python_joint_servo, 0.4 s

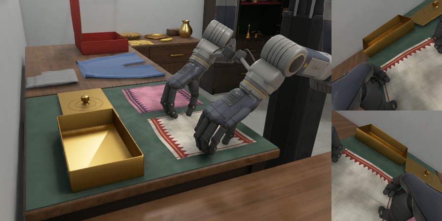R joints -67 3 21 103 -28 -76 55, 397 24 15, 6 13 -99, 99 -11 4, 29, tips 15 27 123, 21 70 125, 4 71 125, -12 67 122, -28 69 110. L joints 11 -7 0 113 17 -71 -15, 416 197 16, 1 -14 -99, -99 11 -2, 45, tips 15 -17 124, 21 -76 125, 4 -77 126, -12 -77 122, -27 -79 109. Torso joints 572. Base. Camera 804 659 359, -45 -80 -41, -88 48 1
right.servo_j([-1.177, 0.058, 0.368, 1.798, -0.489, -1.327, 0.953])
right.gripper.move(0.029)
right.move_thumb(0.015, 0.027, 0.123)
right.move_index(0.021, 0.070, 0.125)
right.move_middle(0.004, 0.071, 0.125)
right.move_ring(-0.012, 0.067, 0.122)
right.move_little(-0.028, 0.069, 0.110)
left.servo_j([0.189, -0.127, -0.004, 1.972, 0.303, -1.232, -0.259])
left.gripper.move(0.045)
left.move_thumb(0.015, -0.017, 0.124)
left.move_index(0.021, -0.076, 0.125)
left.move_middle(0.004, -0.077, 0.126)
left.move_ring(-0.012, -0.077, 0.122)
left.move_little(-0.027, -0.079, 0.109)
torso.move(0.572)
base.move(0.000, 0.000, 0.000)

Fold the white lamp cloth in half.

right.servo_j([-1.176, 0.056, 0.368, 1.788, -0.488, -1.317, 0.959])
right.gripper.move(0.032)
right.move_thumb(0.015, 0.023, 0.124)
right.move_index(0.021, 0.071, 0.126)
right.move_middle(0.004, 0.070, 0.125)
right.move_ring(-0.012, 0.071, 0.122)
right.move_little(-0.028, 0.073, 0.110)
left.servo_j([0.189, -0.128, -0.005, 1.959, 0.303, -1.221, -0.260])
left.move_index(0.021, -0.077, 0.126)
left.move_middle(0.003, -0.076, 0.126)
